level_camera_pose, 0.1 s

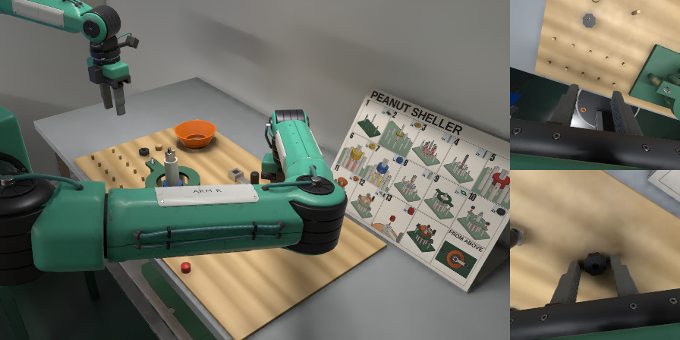R 80 694 930, 0 100 0, 97 0 -23, 40. L -349 522 1094, 0 100 0, 75 0 -67, 44. Camera 723, 1 54 84, 100 -1 0
R520673482500600500597500477040 L413631524500600500575500433044

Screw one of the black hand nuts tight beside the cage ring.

R520673482500600500597500477035
